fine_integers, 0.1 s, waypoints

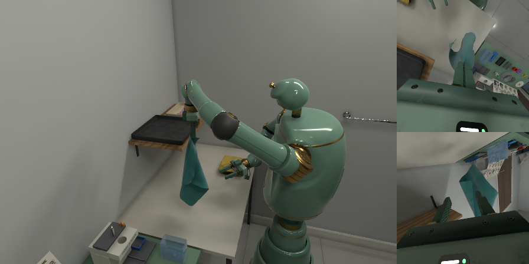R 375 -70 183, 75 64 -17, -65 76 0, 57. L 480 122 512, 0 0 -100, -26 97 0, 2. Base. Camera 142 1072 1010, 28 -86 -43, -95 -30 -3
37502,-6970,18325,-6129,16588,5195,5669,47971,12205,51204,-4127,31103,-35,189,0,0,0

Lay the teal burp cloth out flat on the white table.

37850,-5198,18451,-6030,16618,5096,6745,47897,12206,51266,-4143,31099,-44,291,-7,-5,13
